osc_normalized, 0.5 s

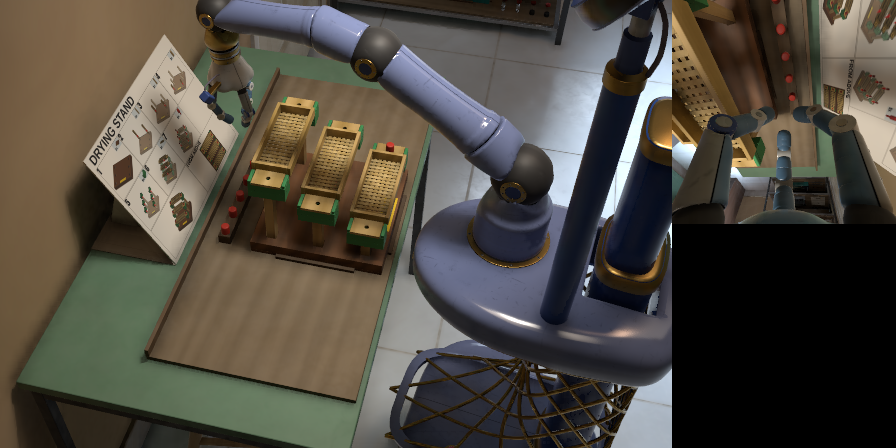R 651 -52 224, -10 -2 -99, 83 -56 -7, 26, tips 0 -21 147, 18 10 146, -18 11 147. Base. Camera -33 1188 1420, 24 -63 -74, -93 -36 0

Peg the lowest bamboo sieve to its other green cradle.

[-0.001, 0.032, -0.685, -0.047, 0.043, -0.081, 0.63, 0.000, 0.000, 0.000, 0.000, 0.000, 0.000, 0.000, 0.000, 0.000, 0.000, 0.000, 0.000]
